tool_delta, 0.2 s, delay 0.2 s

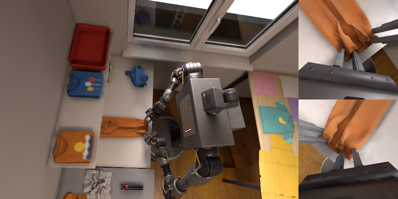R 180 1414 308, -41 83 -39, -68 1 73, 24. L 176 1415 200, -38 83 41, 74 0 68, 24. Base. Camera 1434, 13 93 33, 99 -14 0

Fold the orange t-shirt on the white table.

R498500503500499500490 L499500502500500499488 B500500500
